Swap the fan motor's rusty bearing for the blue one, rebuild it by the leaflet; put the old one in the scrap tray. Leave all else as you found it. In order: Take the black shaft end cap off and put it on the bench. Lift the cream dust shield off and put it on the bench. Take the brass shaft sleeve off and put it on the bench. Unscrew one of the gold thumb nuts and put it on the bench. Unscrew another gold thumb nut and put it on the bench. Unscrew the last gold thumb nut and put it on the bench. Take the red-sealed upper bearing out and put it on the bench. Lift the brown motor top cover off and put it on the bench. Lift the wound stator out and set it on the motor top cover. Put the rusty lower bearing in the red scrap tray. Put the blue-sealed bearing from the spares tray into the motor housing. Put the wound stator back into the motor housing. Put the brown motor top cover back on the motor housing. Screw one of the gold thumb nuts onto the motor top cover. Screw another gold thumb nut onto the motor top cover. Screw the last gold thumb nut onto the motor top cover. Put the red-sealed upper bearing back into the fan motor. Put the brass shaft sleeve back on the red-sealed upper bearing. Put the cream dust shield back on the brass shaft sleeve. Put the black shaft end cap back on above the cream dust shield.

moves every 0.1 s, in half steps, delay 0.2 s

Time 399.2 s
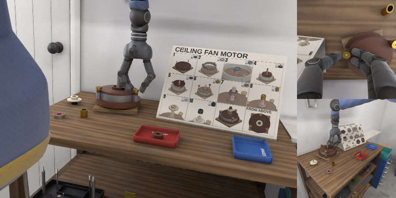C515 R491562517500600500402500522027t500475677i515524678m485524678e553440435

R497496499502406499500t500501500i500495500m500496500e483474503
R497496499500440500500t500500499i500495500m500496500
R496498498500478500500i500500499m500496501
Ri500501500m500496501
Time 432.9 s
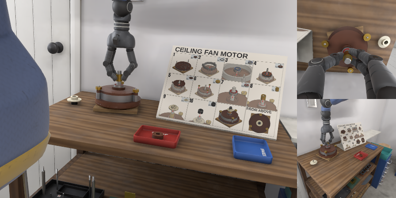C515 R474555528500600500403500524012t500482676i515515677m485517678e529423443

R498508497
R496508498
R497508499
hold
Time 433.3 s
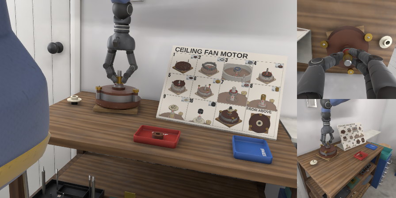C515 R474557527500600500403500524012t500482676i515515677m485517678e529425444

hold
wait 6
Rt500507497i500495498m500493497
Rt500501500i500499500m500499500
Rt500499500i500501500m500501500
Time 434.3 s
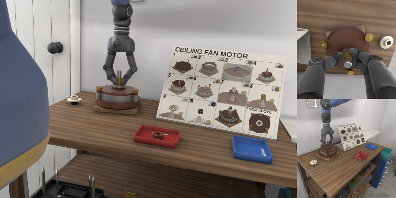C515 R474558527500600500403500524012t500482676i515515677m485517678e530425444

Rt500498500i500503500m500503500
Rt500497500i500504500m500504500
Rt500493500i500508500m500508500
Rt500491500i500511500m500511500
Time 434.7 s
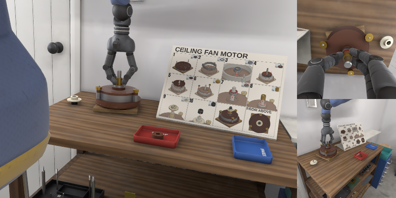C515 R474558528500600500403500524016t500479677i515518678m485519678e529425444

Ri500508500m500512500
Rt500497500m500508500
Rm500501500
R499486498m500498500
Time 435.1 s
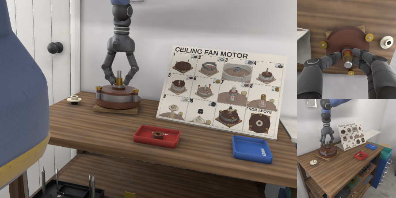C515 R474558528500600500403500524034t500471677i515527678m485528678e529425444

R499462498m500497500
R496438498t500491500i500509500m500507500
R496420498t500483500i500517500m500516500
R488424500t500484500i500516500m500516500e485462490
